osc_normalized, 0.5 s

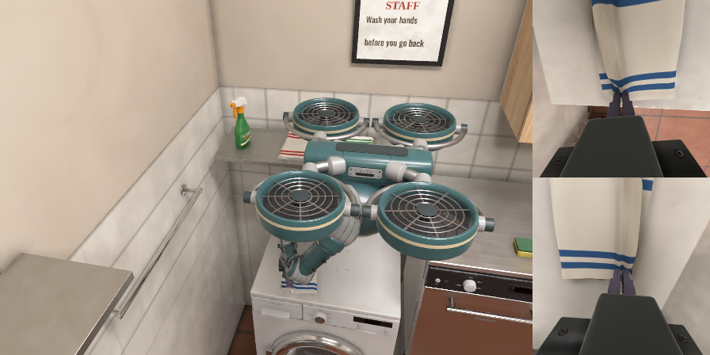R 256 -183 880, 0 1 -100, 99 15 0, 3. L 223 -9 886, 1 -4 -100, -99 -14 0, 4. Camera -40 1141 2225, 23 -79 -56, -97 -25 -5

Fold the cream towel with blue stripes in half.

[-0.325, -0.058, 0.392, 0.000, 0.000, 0.000, 1.00, -0.408, -0.043, 0.419, -0.339, -0.048, -0.003, 0.86]
